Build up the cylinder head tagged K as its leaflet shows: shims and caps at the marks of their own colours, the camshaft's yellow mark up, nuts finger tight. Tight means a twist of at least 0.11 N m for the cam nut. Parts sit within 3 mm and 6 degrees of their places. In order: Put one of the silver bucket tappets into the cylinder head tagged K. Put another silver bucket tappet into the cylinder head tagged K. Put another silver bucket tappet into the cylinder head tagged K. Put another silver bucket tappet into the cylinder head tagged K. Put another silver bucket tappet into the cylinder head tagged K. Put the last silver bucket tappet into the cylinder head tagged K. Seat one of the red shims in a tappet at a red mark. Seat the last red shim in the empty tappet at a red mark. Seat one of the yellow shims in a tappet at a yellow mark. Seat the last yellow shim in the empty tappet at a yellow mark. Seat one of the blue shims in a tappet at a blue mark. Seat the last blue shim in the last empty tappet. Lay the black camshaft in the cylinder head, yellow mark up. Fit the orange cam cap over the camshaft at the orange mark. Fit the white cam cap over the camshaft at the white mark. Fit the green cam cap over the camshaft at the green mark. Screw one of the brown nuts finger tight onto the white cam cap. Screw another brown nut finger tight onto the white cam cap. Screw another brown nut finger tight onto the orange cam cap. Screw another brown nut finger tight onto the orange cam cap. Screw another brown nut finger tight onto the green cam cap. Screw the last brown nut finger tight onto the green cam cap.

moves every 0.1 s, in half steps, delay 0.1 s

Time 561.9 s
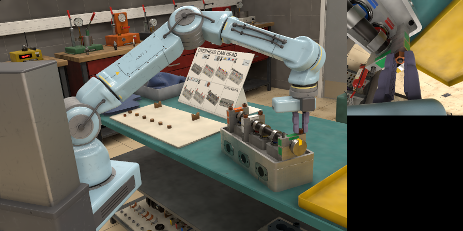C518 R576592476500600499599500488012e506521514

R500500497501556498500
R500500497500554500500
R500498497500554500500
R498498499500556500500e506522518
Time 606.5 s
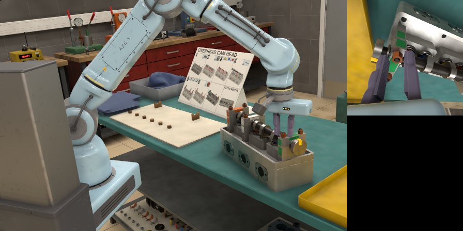C518 R559591473500600500408500539023e492496487

R499500489500390500500
R500500490500398500500
R502500491500408500500
R504500493500424500500
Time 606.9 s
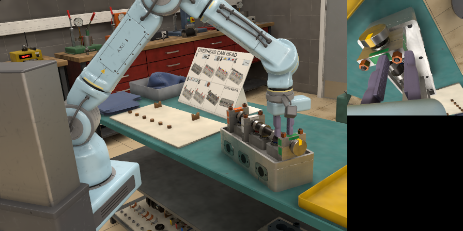C518 R559591471500600500408500461023e491496478

R504500495500438500500
R504500498500452500500
R506502499500464500500
R504504501500476500500
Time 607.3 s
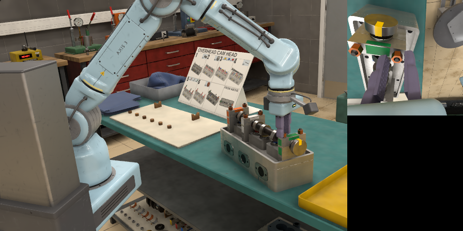C518 R560591470500600499433500426023e491496474

R503502503502486501500
hold
R503502503500498500500
hold
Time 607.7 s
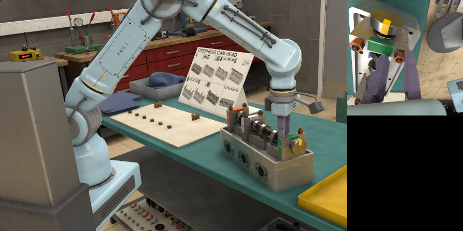C518 R561592470500600500440500420023e492497474

hold
hold
R500500500500500500492
hold
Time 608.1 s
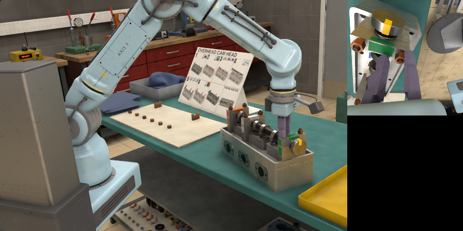C518 R561592471500600500441500420023e492497474

R499500502
hold
R500500500500500500485
hold
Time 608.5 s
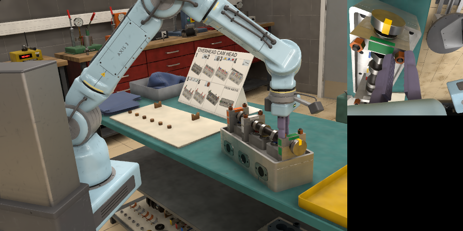C518 R561592471500600500441500419013e492497474

hold
R500500500
hold
hold
R500500500500508500500
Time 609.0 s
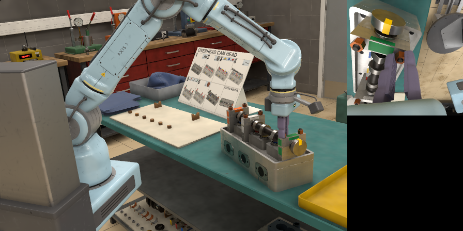C518 R561592471500600500441500419012e492497474

R500500500500518500500
R499500502500528500500
R499500502500534500500
R499500502500544500500
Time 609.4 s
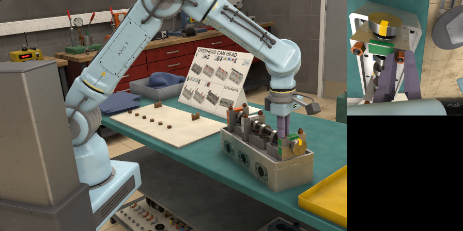C518 R560592471500600500426500432012e492497476

R499500502500550500500
R499500502500554500500
R499500502500556500500
R499500502500556500500
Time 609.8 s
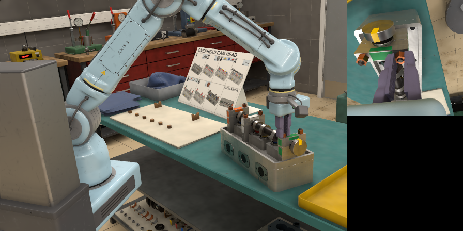C518 R560592472500600500406500467012e492497479

R499500502500554500500
R499500502500554500500
R499500502500556500500
R499500502500556500500
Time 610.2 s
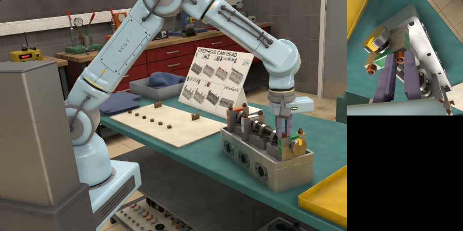C518 R560592472500600500400500508012e492497483

R499498502500554500500
R500498503500556500500
R500498503499556502500e504506529
R500498503499554502500
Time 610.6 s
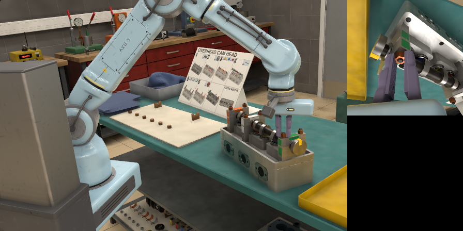C518 R560592473500600500412500548012e493498488

R502498501500554500500
R500498500500554500500
R502500501500556500500
R502498501500554500500
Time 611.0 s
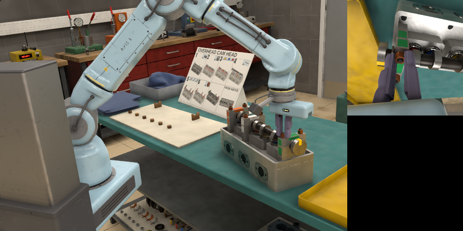C518 R561592473500600501439500579012e493499493

R502498501499554502500
R502500501499556502500
R502500501500556500500
R502500501500556500500
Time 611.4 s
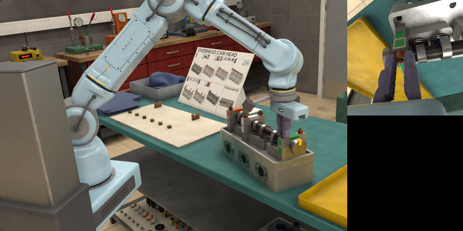C518 R561592473500600500477500597012e494501497

R501500498500554500500
R501500498500554500500
R501500498500556500500
R501500498500556500500e505514528
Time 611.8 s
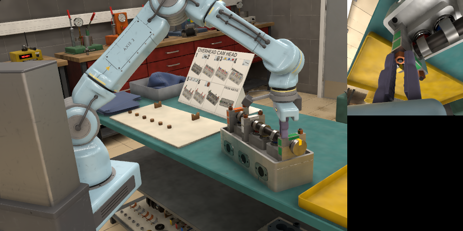C518 R562592473500600500519500598012e495503501

R501500498499554502500
R501500498499554502500
R501500498500556500500
R501500498500554500500
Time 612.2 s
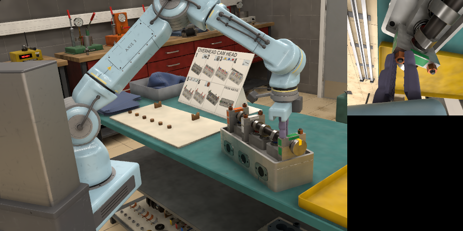C518 R563592473500600500557500582012e497506507

R501500498500554500500
R501500498500554500500
R501500498500554500500
R501500498500556500500
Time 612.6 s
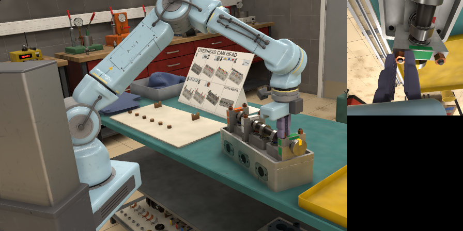C518 R563592473500600500585500552012e498509511

R501500498500554500500
R500498497500556500500
R500498497500554500500e508522522
R500498497500554500500e508524522
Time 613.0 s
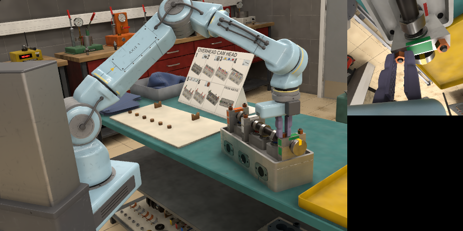C518 R563592472500600500599500513012e500513515

R500498497500554500500e508522519
R500498497500556500500
R500498497500556500500
R500498497500554500500
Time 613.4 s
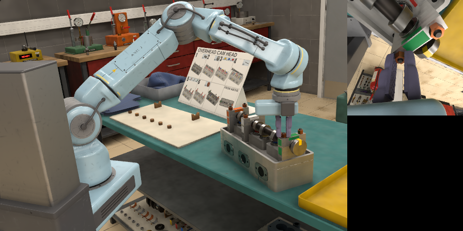C518 R563592471500600500596500471012e501518520

R500498497500554500500
R498498499500554500500
R498498499500554500500
R498498499500556500500
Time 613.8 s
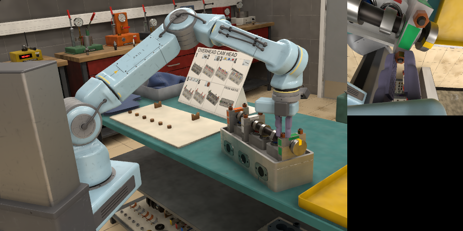C518 R563592471500600500576500435012e502523523

R498498499500556500500
R498498499500556500500
R498498499501554498500e507530516
R498498499501554498500
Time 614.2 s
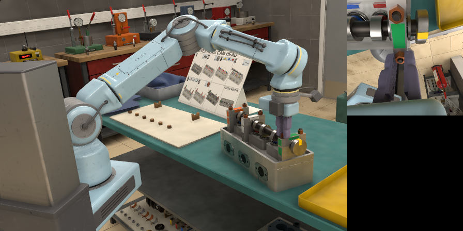C518 R562592471500600500543500410012e504528526

R498498499500554500500
R497498500500556500500
R497498500500554500500
R497498500500554500500
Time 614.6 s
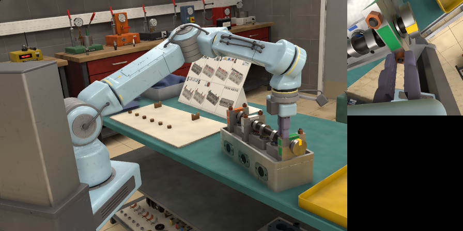C518 R562592470500600500502500400012e505534529

R497498500500554500500
R497498500500554500500
R497498500500554500500
R497498500500548500500
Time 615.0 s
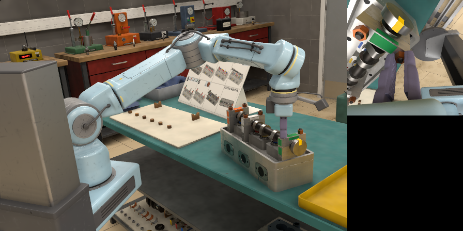C518 R561592471500600500462500407012e507540531

R497498500498540499500
R499498502498528499500
R500498500500520500500
R500498500500510500500
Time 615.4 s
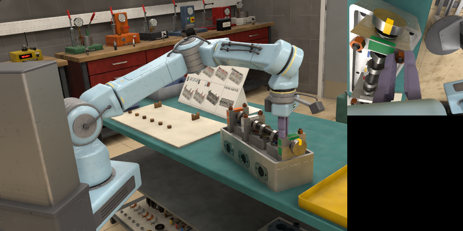C518 R561592471500600500442500419012e507543532

hold
hold
R500498500500500500515
R500498500500500500511
hold
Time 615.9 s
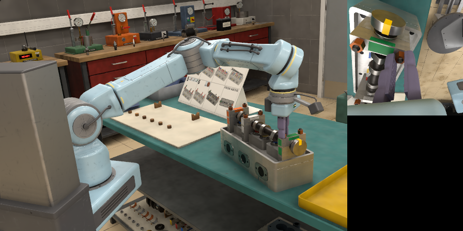C518 R561592471500600500440500420015e507543532

hold
R498500499
R498498496
R497498495500490500500
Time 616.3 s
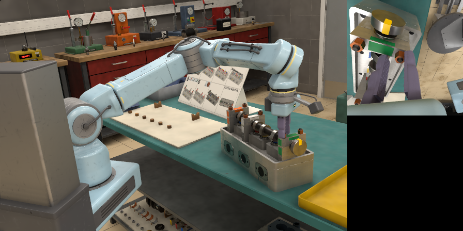C518 R560592471500600500440500420023e507543532

R498498493500474500500e501490496
R502498494500454500500
R507500495499432502500
R507500498500414500500
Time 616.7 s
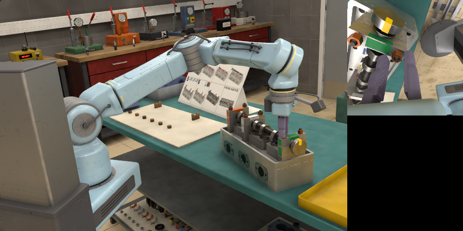C518 R561591469500600500463500407023e507539530

R508498499500398500500
R510498500500390500500
R512500505500388500500e489452473
R511500506500388500500e489456473
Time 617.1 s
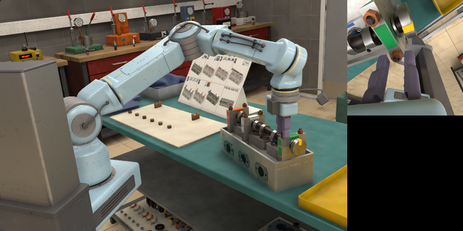C518 R563591469500600500538500408023e504527525

R508500506500390500500e489456470
R506498508500388500500e487454469
R504498511499386502500
R503500513499390502500
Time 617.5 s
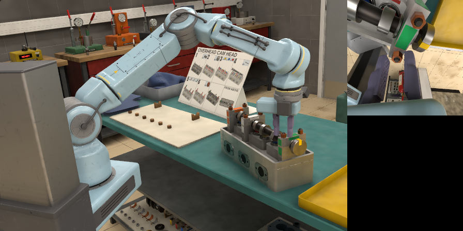C518 R564591471500600500594499467023e501517518

R500500513502388501500
R498500509502388501500
R495498509500388500500
R494498511500390500500
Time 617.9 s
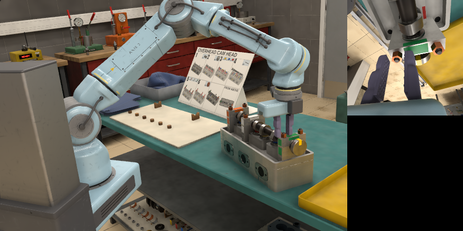C518 R564592473500600500587500549023e498509510

R491500508500388500500e486470467
R492500504500390500500e486474467
R490500502500390500500e487474463
R487500500500388500500
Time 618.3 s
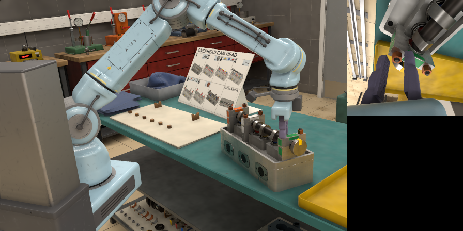C518 R562591475500600500521500598023e495502502

R488500498500388500500
R490500497500388500500
R489498494500386500500
R492498494500390500500
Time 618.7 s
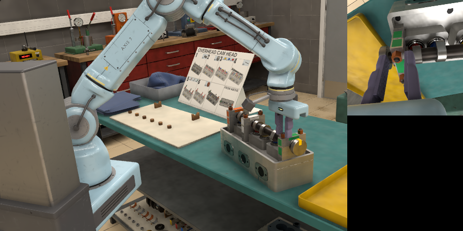C518 R560592474500600500440500580023e493498492

R494500492500390500500
R496500489500390500500
R497500487500388500500
R500500490502394501500
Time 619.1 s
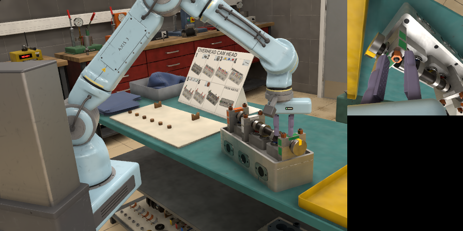C518 R559591472500600499400500509023e491496483

R502500491502402501500
R504500493500418500500
R505500494500428500500
R505502497500444500500
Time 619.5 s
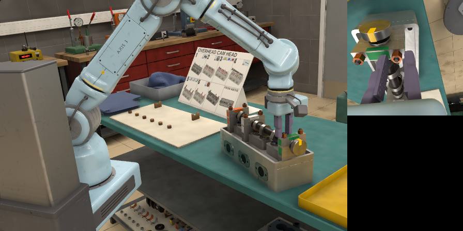C518 R559591471500600499418499443023e491496475

R504502498500458500500e502504491
R504502501500470500500e503504497
R504502501500480500500e503504497
R502502501502490501500e503502497
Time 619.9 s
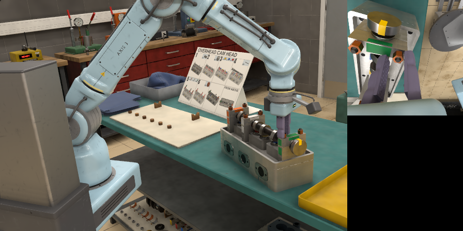C518 R560592470500600499438499421023e492497474

R500502503
R503502503
hold
hold
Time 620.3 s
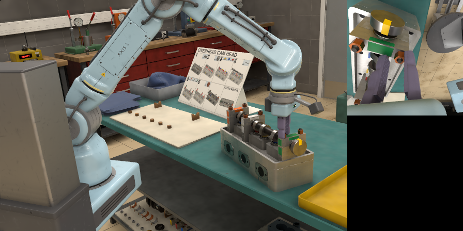C518 R561592471499600500440499420023e492497474

hold
R500500500498500499492
hold
R499500502
hold
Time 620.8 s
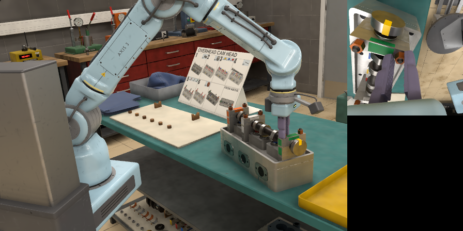C518 R561592471500600499440499420015e492497474

R499500502502500501485
hold
hold
R500500500
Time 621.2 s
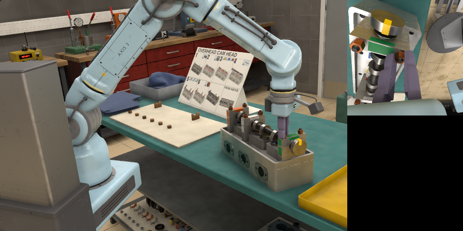C518 R561592471499600500440499420012e492497474

hold
hold
R500500500500508500500
R500500500500516500500
R499500502500526500500
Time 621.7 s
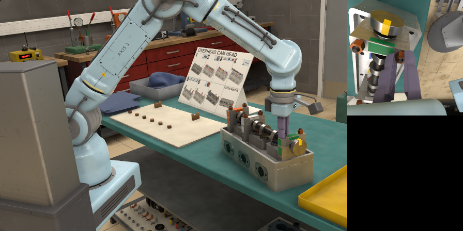C518 R561592471499600500436499423012e492497474

R499500502500534500500
R499500502498544499500
R499500502498552499500
R499500502500554500500
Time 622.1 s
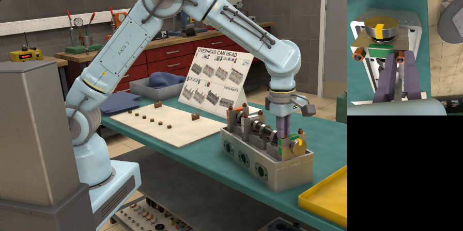C518 R560592471500600500415500448012e492497478

R499500502500554500500
R499500502500554500500
R499500502500554500500
R499500502500554500500
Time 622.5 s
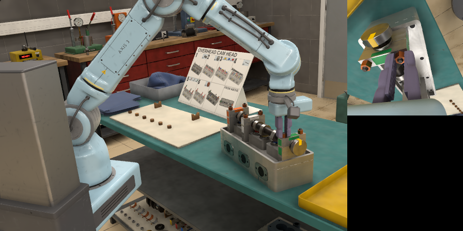C518 R560592472500600500401500486012e492497481

R499500502498554499500
R500500503498554499500
R500500503500554500500
R500500503500554500500
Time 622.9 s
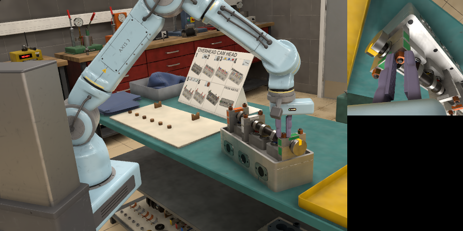C518 R560592472500600500404500527012e493497486

R500500503500554500500
R500500503500554500500
R502498501499554502500
R502498501499554502500
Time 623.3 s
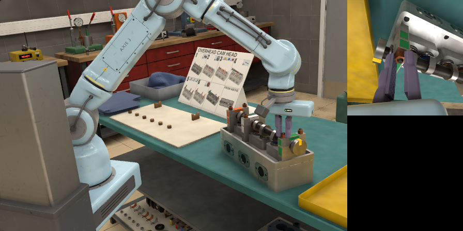C518 R561592473500600500423500563012e493498490

R502498501500554500500
R502498501500554500500e503508528
R502498501500554500500
R502498501500554500500
